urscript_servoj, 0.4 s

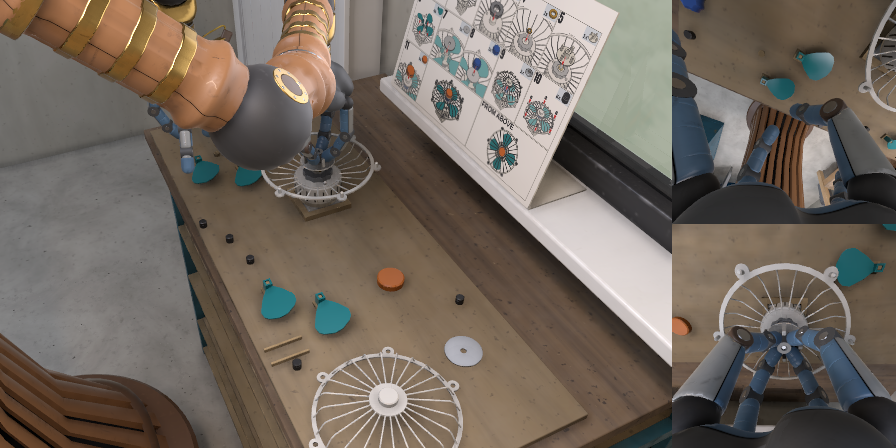R joints 20 48 -87 84 46 -88 18, 631 38 128, 2 -1 -100, 71 71 0, 16, tips 0 -18 178, 18 0 178, 0 18 178, -18 0 179. L joints 52 74 -130 122 -127 67 65, 443 189 139, 0 0 -100, 95 -32 0, 30, tips 0 25 179, 146 0 157, 0 -25 179, -146 0 157. Torso joints 573. Base. Camera 230 -881 819, 33 68 -65, 90 -43 0
servoj([0.3406, 0.8377, -1.5106, 1.4585, 0.8086, -1.5410, 0.3208]) # right
rq_move(234) # right
set_thumb([0.000, -0.018, 0.178]) # right
set_index([0.018, 0.000, 0.178]) # right
set_middle([0.000, 0.018, 0.178]) # right
set_ring([-0.018, 0.000, 0.179]) # right
servoj([0.9040, 1.2991, -2.2749, 2.1340, -2.2241, 1.1757, 1.1429]) # left
rq_move(216) # left
set_thumb([0.000, 0.025, 0.179]) # left
set_index([0.146, 0.000, 0.157]) # left
set_middle([0.000, -0.025, 0.179]) # left
set_ring([-0.146, 0.000, 0.157]) # left
set_torso([0.573])
set_base([0.000, 0.000, 0.0000])

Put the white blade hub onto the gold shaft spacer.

servoj([0.3343, 0.8222, -1.5158, 1.4305, 0.7924, -1.5139, 0.3108]) # right
rq_move(254) # right
set_thumb([0.000, -0.012, 0.175]) # right
set_index([0.012, 0.000, 0.175]) # right
set_middle([-0.001, 0.010, 0.174]) # right
set_ring([-0.010, 0.000, 0.175]) # right
set_thumb([0.000, 0.025, 0.178]) # left
set_index([0.147, 0.000, 0.157]) # left
set_ring([-0.146, 0.000, 0.158]) # left
